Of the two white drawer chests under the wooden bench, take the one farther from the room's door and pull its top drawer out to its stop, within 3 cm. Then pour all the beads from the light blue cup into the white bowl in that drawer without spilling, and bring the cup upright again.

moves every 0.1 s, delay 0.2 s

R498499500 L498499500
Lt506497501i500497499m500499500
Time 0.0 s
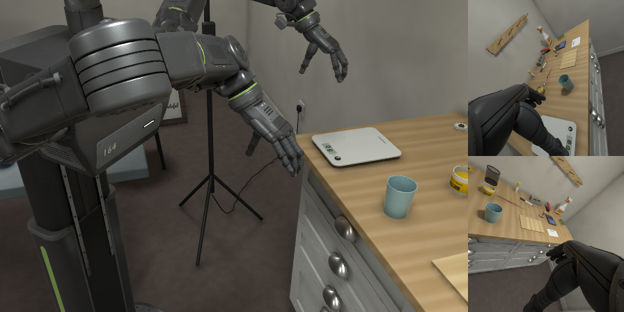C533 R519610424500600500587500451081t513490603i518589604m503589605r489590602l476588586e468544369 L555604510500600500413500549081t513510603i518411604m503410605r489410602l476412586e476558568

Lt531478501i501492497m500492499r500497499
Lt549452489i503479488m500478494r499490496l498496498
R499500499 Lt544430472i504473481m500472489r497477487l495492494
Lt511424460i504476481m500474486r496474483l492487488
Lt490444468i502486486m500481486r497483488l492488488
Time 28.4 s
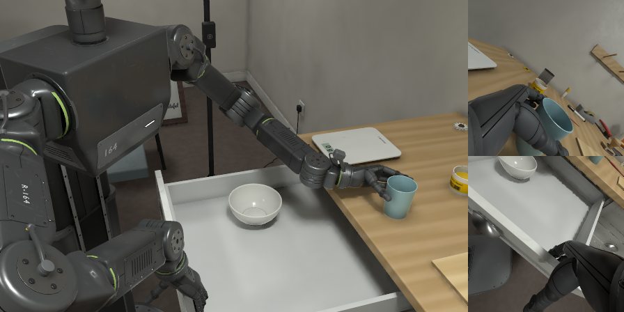C533 R470681400458591496587541527081t513489603i518588604m504590605r489590602l476588586e440596334 L600658461569513429428500431081t513510603i517412605m503410605r489410602l476412586e504638530

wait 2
Rm499498501
hold
Rm499497500
Rm500497500
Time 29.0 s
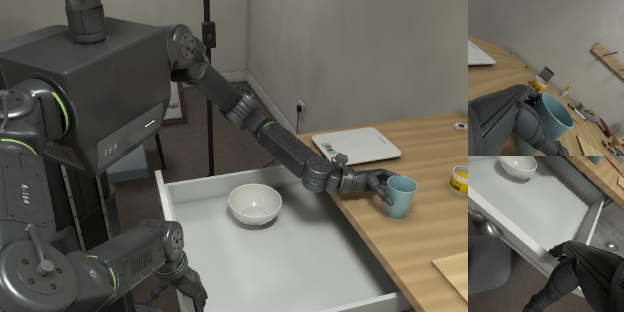C533 R470681400458591496587541527081t513489603i518588604m503590605r489590602l476588586e440596334 L600659461569514429428500431081t513510603i517412605m503410605r489410602l476412586e504638529

hold
hold
Ri499487503
Rm500497500
hold
hold
Ri500487503
Rm500496501
hold
hold
hold
hold
hold
hold
hold
Rm501496501
hold
hold
hold
hold
hold
hold
Rm500495501
hold
hold
Rm500495500
hold
hold
hold
hold
hold
hold
hold
Rm500495501
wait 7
R497500500m499495502 Lt500490502i500505501m500505500r500506500l500503502
R499499500 Li500505501
R502496501 Lt500491501i500504500m500505500r500505500l500503502
R504491501 Lt500494500i500500499m500505500r500506500l500504502
R505483501m500497500 Lt500496500i500498499m500505500r500506500
R506476500501499501500 Lt500499500i500493498m500505500r500506500l501503502
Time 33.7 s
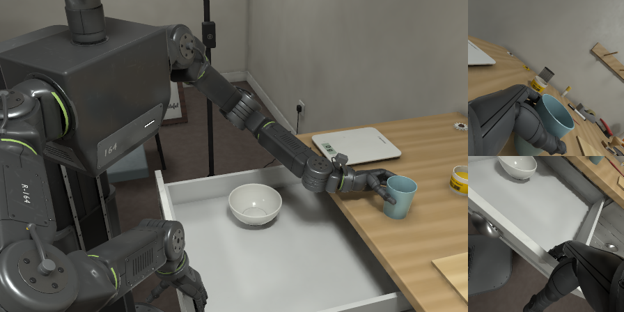C533 R471680400458591496587542527081t513489603i518587605m503589606r489590602l476588586e441596334 L600659461569514429428500431072t513501605i517419607m503415605r490416602l476415587e504638529

R506470496m501502499 Lm500505500r500506500
R507468490m501504499 Lm500505500r500506500l501503501
R507470482500500500500i500507499 Lm500505500r500506500l500505502
R508474476i500512497 Lm500505500r500505500l500506502
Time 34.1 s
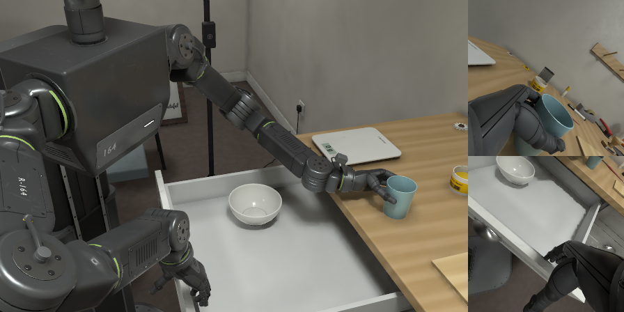C533 R473672399457590496586542528080t513489603i517576607m503587606r489590602l476588586e441588333 L600658460569514429428500431068t513500604i517416606m503422605r490424602l477420590e504638529

R508478473i500511497 Lm500505500r500505500l499505501
R507482474i500506498 Lm500505500r500500501l500504500
R505486479 Lm500505500r500499500l499501499
R503491485 Lt500497500m499500500r500497500l499496499
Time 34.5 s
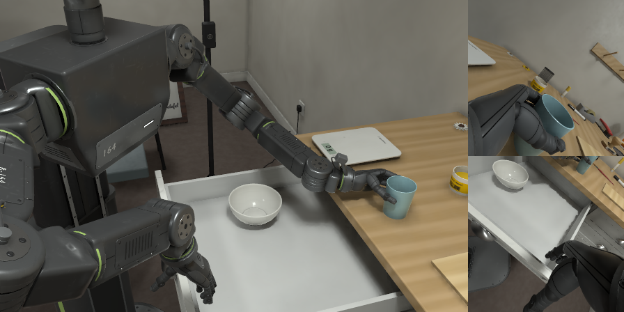C533 R476663391457590496586542528081t513489603i517585606m504589605r489590602l476588586e434581330 L600658460569514429428500431067t513500604i517415605m504427605r490429602l477429593e504638529

R502495492 Lt500492501i500501501m500501500l499493498
R500498497 Lt500486501i500504501m500502500
Lt500486500i500505501m500504499
Lt500489500i500504501m500506499r500501500
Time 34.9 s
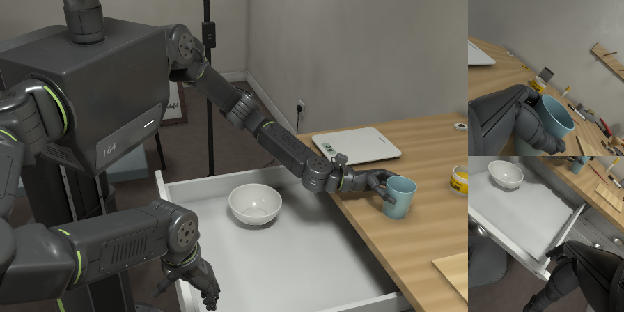C533 R477660386457590497586542528081t513489603i517587605m504589605r489590602l476588586e431579329 L600658460569514429428500431066t513500604i517415605m503428605r490426602l477429593e504638529

Lt499490500i500503501m500509499r500503500
Lt499490500i500503501m501511499l500499499
hold
Lt499489500m501509499
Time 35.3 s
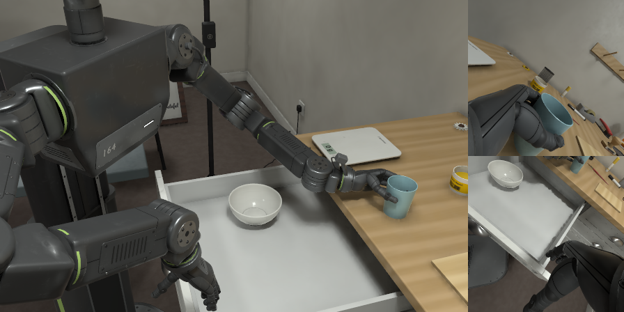C533 R477660386457590496586542528081t513489603i517587605m504589605r489590602l476588586e431579329 L600658460569514429428500431061t514495605i517419607m503426605r489426602l477427592e504638529

R498499501 L499500501
hold
hold
hold
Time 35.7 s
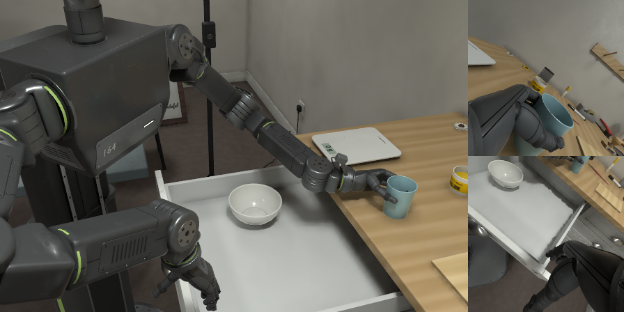C533 R477660386457590496586542528081t513489603i517587605m504589605r489590602l476588586e431579329 L600659461569514429428500431061t513497605i517420607m504427605r490427602l478429593e504638529

hold
L499497501
L497494502
L494488505
L489484508501502500500
L481481513503504499500
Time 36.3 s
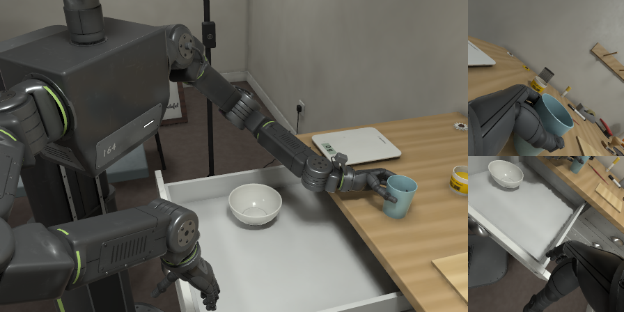C533 R477660386457590496586542528081t513489603i517587605m504589605r489590602l476588586e431579329 L600658461569514429428500431061t513497605i517420607m504427605r489427602l478428593e504637530

L473481518506507497500
L463484525509511496500
L456487529511515495500
L450490533513517495500e489440553
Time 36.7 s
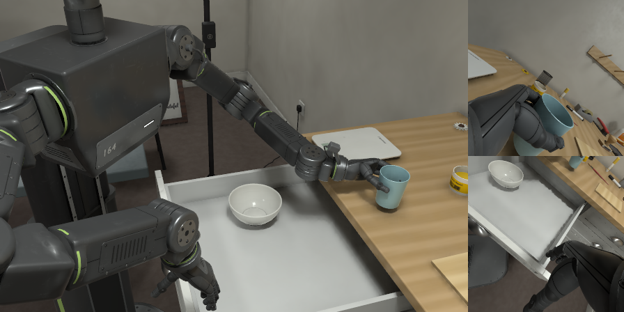C533 R477660386457590496586542528081t513489603i517587605m504589605r489590602l476588586e431579329 L593652466565516426425505435061t513497605i517420607m504427605r489427602l478428593e501630542

L447493534514519494500
L445494534515519494500
L445495533515520494500
L446497531515521494500
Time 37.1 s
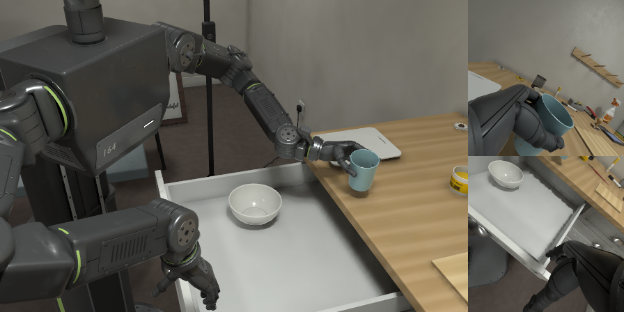C533 R477660387457590496586542528081t513489603i517587605m504589605r489590602l476588586e431579329 L578649476553524419415517449061t513497605i517420607m504427605r489427602l478428592e499614556

L449501529515521494500
L454507528515521495500
L458513529514520494500
L462521529514520494500
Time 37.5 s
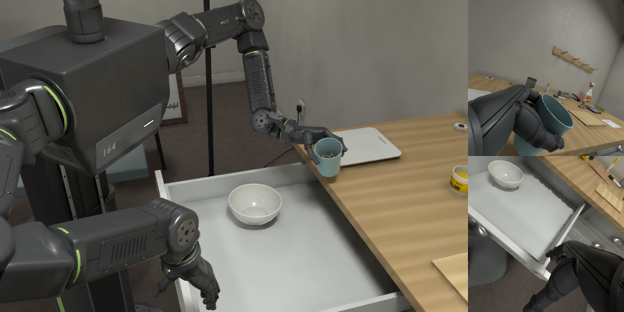C533 R477660386457590496586542528081t513489603i517587605m504589605r489590602l476588586e431579329 L559649488536537414408530475061t513497605i517420607m504427605r489427602l478427592e508581558

L465526529515520494500
L468530528515520494500
L470530526515519495500
L474527522513517495500
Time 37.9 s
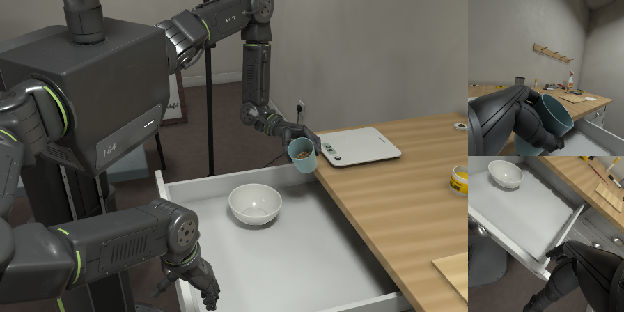C533 R477660386457590496586542528081t513489603i517587605m504589605r489590602l476588586e431579329 L545656497518550415408539503061t513497605i517420607m504427605r489427602l478427592e512574555

L478522518511514496500
L483516513508510497500
L488510509506507498500
L493505505
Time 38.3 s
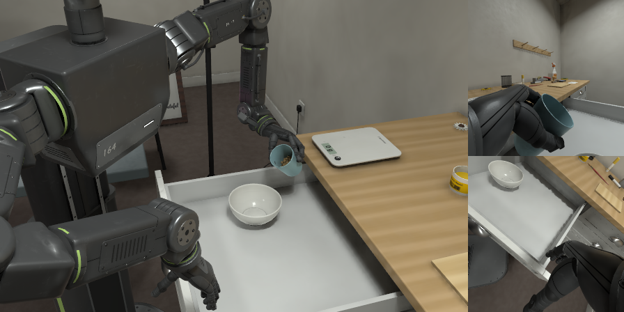C533 R477660387457590496586542528081t513489603i517587605m504589605r489590602l476588586e431579329 L535667507504563423415542530061t513497605i517420607m504427605r489427602l478427592e510579557

hold
hold
hold
hold
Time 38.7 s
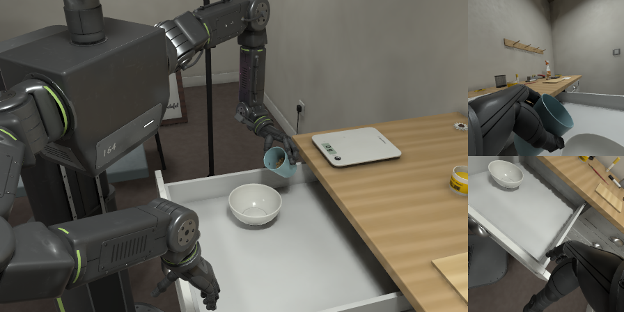C533 R477660386457590496586542528081t513489603i517587605m504589605r489590602l476588586e431579329 L532669509501566425417542536061t513497605i517420607m504427605r489427602l478427592e510579557

hold
L499499499
hold
hold
L499498499
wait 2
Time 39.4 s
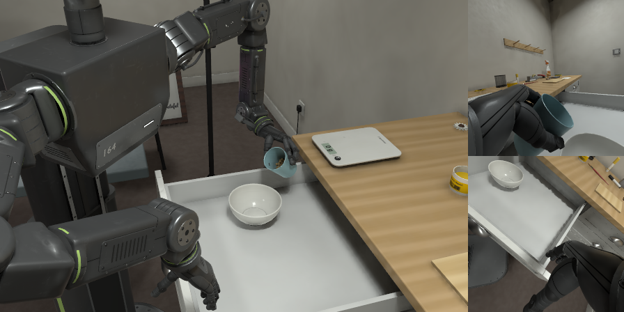C533 R477660386457590496586542528081t513489603i517587605m504589605r489590602l476588586e431579329 L532669508501566425417542536061t513497605i517420607m504427605r489427602l478427592e510579557

Lt500488500i500501500m500508499
L498500499501500499500
L497502498503500497500
L494505496506500493500
L492508494510501488500
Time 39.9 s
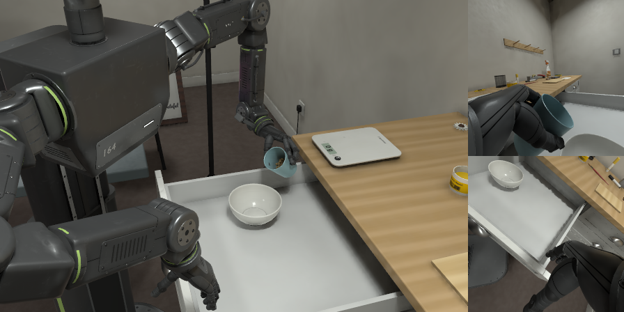C533 R477660386457590496586542528081t513489603i517587605m504589605r489590602l476588586e431579329 L532669508501567425417542536061t513497605i517420607m503427605r489427602l478427592e510579557

L490510492514501484500
L489511491516501481500
L488510491516500480500
L488510491516500480500
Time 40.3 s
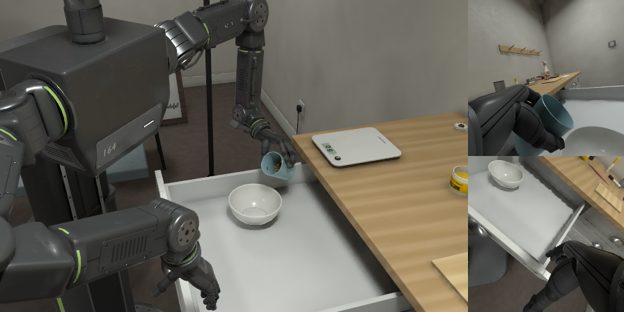C533 R477660386457590496586542528081t513489603i517587605m504589605r489590602l476588586e431579329 L531672507509573432422548541061t513497605i517420607m503428605r489427602l478427592e509580558

L488508492516500481500
L489506492516501481500
L490504493515501483500
L491502493513500484500
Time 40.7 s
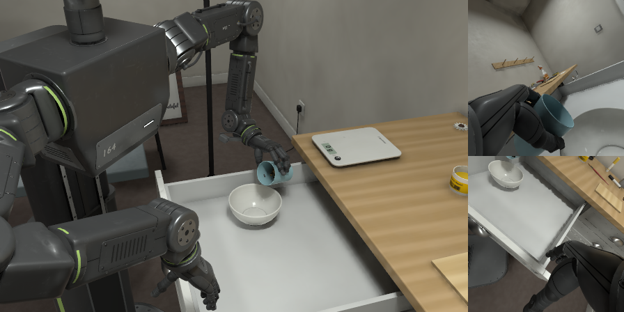C533 R477660386457590496586542528081t513489603i517587605m504589605r489590602l476588586e431579329 L528676504528580448435556551061t513497605i517420607m503428605r489427602l478427592e506584560

L492501494511500486500
L493501495510500488500
L494501496509500490500
L495500496508500490500
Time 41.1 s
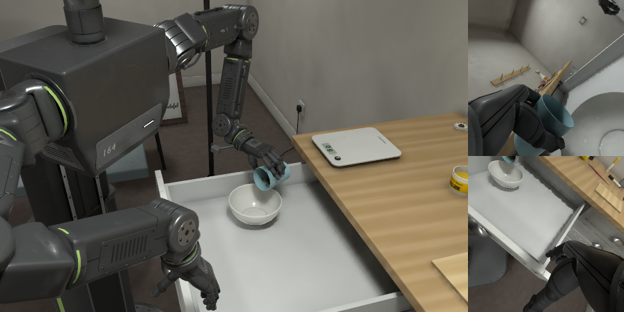C533 R477660386457590496586542528081t513489603i517587605m504589605r489590602l476588586e431579329 L525677502546580462448559562061t513497605i517420607m503428605r489427602l478427592e502588562

L495500496507500491500
L495500496507500491500t500486500i500502500m500505499
L495500497507501491500
L495500497507501491500
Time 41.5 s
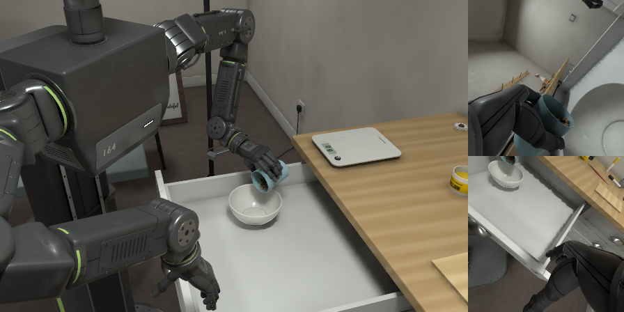C533 R477660386457590496586542528081t513489603i517587605m504589605r489590602l476588586e431579329 L524678501554578469454558567061t513497605i517420607m503428605r489427602l478427592e501591562

L495500497507500491500
L495500497507500491500
L495500497507500491500
L495500497507500491500
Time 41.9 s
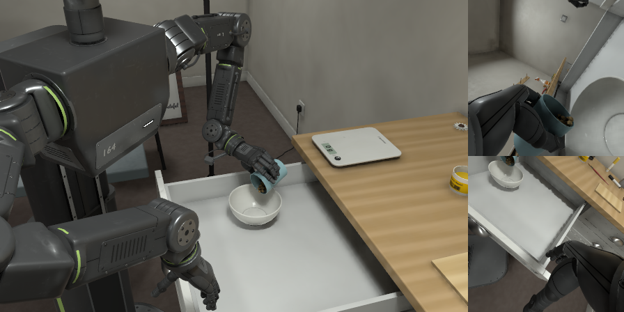C533 R477660386457590496586542528081t513489603i517587605m504589605r489590602l476588586e431579329 L523678500563574476461557572061t513497605i517420607m503428605r489427602l478427592e497594563

L495500496507500491500
L495500496507500491500
L495500496508500491500
L495500497508500491500
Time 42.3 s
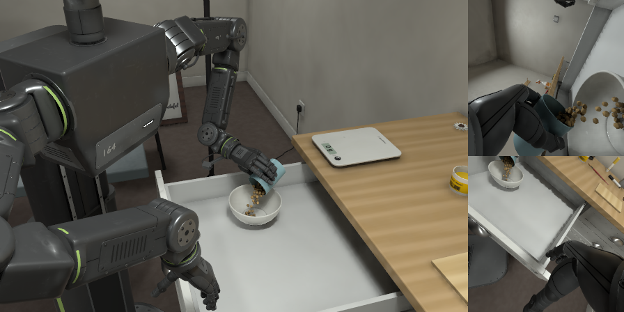C533 R477660386457590496586542528081t513489603i517587605m504589605r489590602l476588586e431579329 L522678499570569482466555577061t513497605i517420607m503428605r489428602l478427592e495597564

L495500497508500491500
L495500497507500491500
L495501497506500492500
L496500498505500494500
